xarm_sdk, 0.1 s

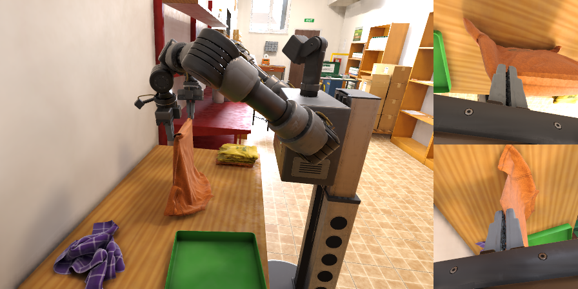R 518 -142 1106, -5 21 -98, -100 -1 5, 4. L 523 151 1109, -5 -21 -98, 5 -98 21, 3. Base. Camera 270 978 1414, 10 -93 -36, -99 -12 4
right.set_servo_cartesian([517.9, -142.3, 1105.9, 177.1, 12.3, -90.3])
right.set_gripper_position(28)
left.set_servo_cartesian([523.0, 150.9, 1109.0, 167.9, 3.3, 2.0])
left.set_gripper_position(23)
base.move(0.0, 0.0, 0.0)

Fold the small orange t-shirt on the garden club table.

right.set_servo_cartesian([484.3, -144.5, 1141.0, 174.1, 11.8, -90.7])
right.set_gripper_position(4)
left.set_servo_cartesian([488.5, 148.1, 1145.2, 168.0, 6.6, 1.5])
left.set_gripper_position(0)
